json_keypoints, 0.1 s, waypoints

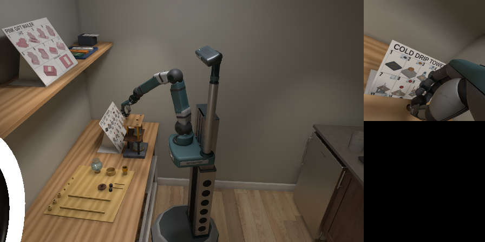R 425 -341 331, 0 0 -100, 71 -70 0, 15, tips 16 33 124, 24 63 125, 6 63 125. Base. Camera 416 1514 1252, -20 -86 -47, -98 20 4
{"arm": {"points": [425.1, -340.3, 451.2, 413.0, -328.2, 331.1, 437.8, -352.8, 331.3], "thumb": [16.1, 33.1, 124.5], "index": [24.1, 63.3, 124.8], "middle": [5.9, 63.0, 125.1]}, "base": [0.0, 0.0, 0.000]}

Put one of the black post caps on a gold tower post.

{"arm": {"points": [426.3, -339.3, 449.9, 418.5, -332.4, 329.9, 433.1, -346.5, 329.9], "thumb": [16.7, 40.5, 122.5], "index": [23.5, 60.2, 123.9], "middle": [6.5, 57.5, 123.2]}, "base": [0.0, 0.0, 0.001]}
